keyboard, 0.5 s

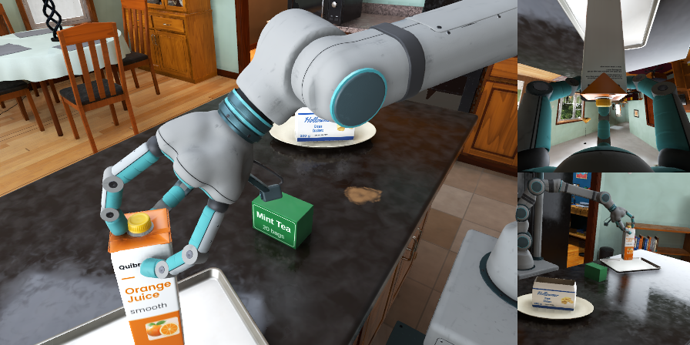R -156 296 321, -71 68 -20, -9 -37 -93, 56, tips 0 -46 178, 39 23 179, -18 11 173. Camera 571, -1 55 83, 100 2 0

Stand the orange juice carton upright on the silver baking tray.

> a42 f30 s28 e2 x15 thumb 1 0 0 index 0 -1 0 middle -3 1 2
